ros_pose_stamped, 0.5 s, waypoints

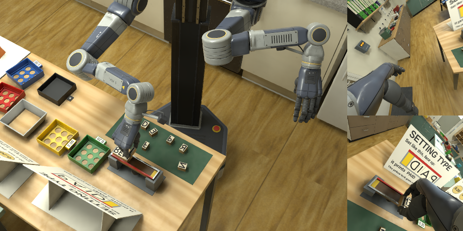R 563 -134 119, -10 4 -99, 89 -44 -11, 14, tips 15 26 124, 16 66 125, 7 44 63, -10 41 57, -22 41 51. L 423 398 299, 0 0 -100, -100 0 0, 96, tips 15 12 123, 21 -106 124, 4 -106 125, -13 -107 122, -28 -104 102. Base. Camera 1327 100 1408, -59 -7 -81, -13 99 1
right_pose: {position: {x: 0.5629, y: -0.1341, z: 0.1189}, orientation: {x: -0.847, y: -0.529, z: 0.031, w: 0.046}}
right_gripper: {position: 0.0137}
right_thumb: {thumb_x: 0.0150, thumb_y: 0.0263, thumb_z: 0.1241}
right_index: {index_x: 0.0156, index_y: 0.0661, index_z: 0.1254}
right_middle: {middle_x: 0.0068, middle_y: 0.0439, middle_z: 0.0632}
right_ring: {ring_x: -0.0102, ring_y: 0.0415, ring_z: 0.0565}
right_little: {little_x: -0.0218, little_y: 0.0414, little_z: 0.0514}
left_pose: {position: {x: 0.4227, y: 0.3982, z: 0.2995}, orientation: {x: 0.707, y: -0.707, z: -0.002, w: 0.000}}
left_gripper: {position: 0.0960}
left_thumb: {thumb_x: 0.0151, thumb_y: 0.0120, thumb_z: 0.1231}
left_index: {index_x: 0.0211, index_y: -0.1057, index_z: 0.1242}
left_middle: {middle_x: 0.0040, middle_y: -0.1062, middle_z: 0.1253}
left_ring: {ring_x: -0.0125, ring_y: -0.1069, ring_z: 0.1215}
left_little: {little_x: -0.0281, little_y: -0.1044, little_z: 0.1022}
base: {forward: 0.0000, left: 0.0000, turn_left: 0.000}

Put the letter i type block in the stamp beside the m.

right_pose: {position: {x: 0.5811, y: -0.1317, z: 0.1190}, orientation: {x: -0.844, y: -0.533, z: 0.032, w: 0.050}}
right_gripper: {position: 0.0006}
right_thumb: {thumb_x: 0.0159, thumb_y: 0.0404, thumb_z: 0.1211}
right_index: {index_x: 0.0172, index_y: 0.0526, index_z: 0.1218}
right_middle: {middle_x: 0.0068, middle_y: 0.0449, middle_z: 0.0622}
right_ring: {ring_x: -0.0102, ring_y: 0.0435, ring_z: 0.0555}
right_little: {little_x: -0.0213, little_y: 0.0409, little_z: 0.0518}
left_pose: {position: {x: 0.4224, y: 0.3980, z: 0.2996}, orientation: {x: 0.707, y: -0.707, z: -0.001, w: 0.000}}
base: {forward: 0.0000, left: 0.0002, turn_left: 0.000}
